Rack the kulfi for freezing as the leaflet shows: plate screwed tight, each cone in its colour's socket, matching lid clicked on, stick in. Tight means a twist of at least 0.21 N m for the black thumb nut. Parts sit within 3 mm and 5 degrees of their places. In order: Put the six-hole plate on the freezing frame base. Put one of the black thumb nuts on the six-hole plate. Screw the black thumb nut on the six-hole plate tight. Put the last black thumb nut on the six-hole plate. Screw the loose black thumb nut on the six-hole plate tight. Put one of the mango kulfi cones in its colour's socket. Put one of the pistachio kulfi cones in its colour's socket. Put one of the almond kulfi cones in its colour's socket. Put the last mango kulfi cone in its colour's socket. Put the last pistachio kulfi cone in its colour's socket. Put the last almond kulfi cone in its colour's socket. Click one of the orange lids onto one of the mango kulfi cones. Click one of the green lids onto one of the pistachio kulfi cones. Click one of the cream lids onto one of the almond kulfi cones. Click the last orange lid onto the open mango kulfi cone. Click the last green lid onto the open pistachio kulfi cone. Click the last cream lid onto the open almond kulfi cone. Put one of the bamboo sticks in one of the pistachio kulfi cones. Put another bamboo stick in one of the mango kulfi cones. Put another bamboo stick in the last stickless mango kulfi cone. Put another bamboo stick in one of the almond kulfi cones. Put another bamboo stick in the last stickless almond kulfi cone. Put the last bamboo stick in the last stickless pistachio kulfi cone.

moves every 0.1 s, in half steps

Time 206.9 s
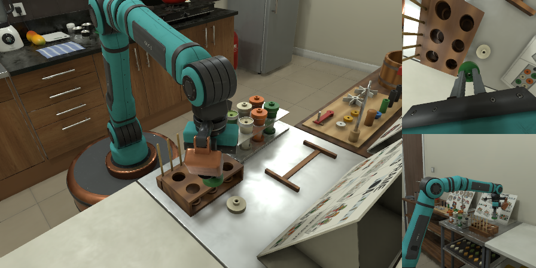C535 R500616377500600500598500481017

R532468645
R530480649
R530484649
R530484649
R533486651
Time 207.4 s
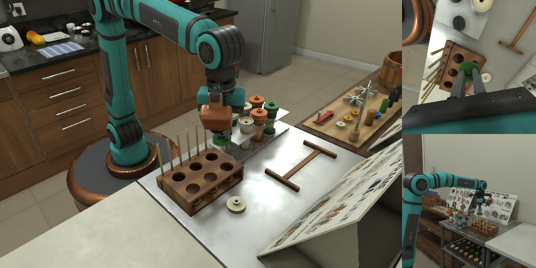C535 R507612408500600500598500481017

R533486651
R532488649
R528490637
R525494621
R519502590
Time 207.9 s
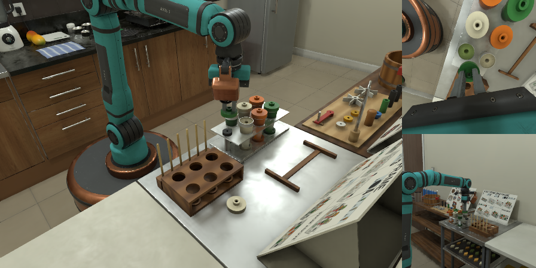C535 R514610438500600500598500481017

R514508561
R506508531
hold
hold
hold
hold
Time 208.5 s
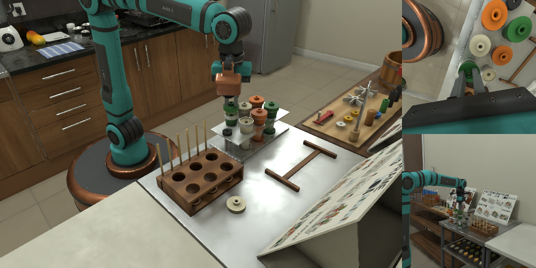C535 R515611446500600500598500481017

hold
R498498500
R498498498
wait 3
R498508502
R499518504
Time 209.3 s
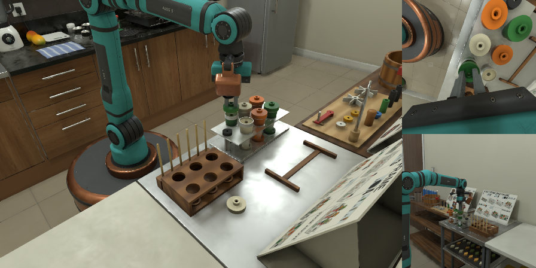C535 R515611446500600500598500481017

R501528504
R500532502
R498528502
R498522500
hold
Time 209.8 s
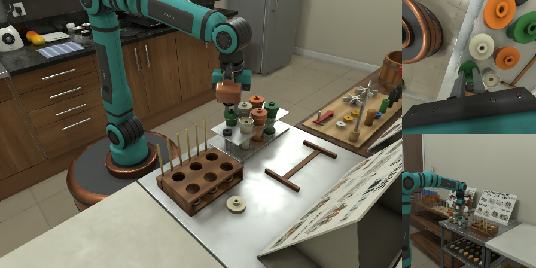C535 R515617446500600500598500481017

hold
R498502502
R498498502
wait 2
R498498500500500500514
R498498500500500500513
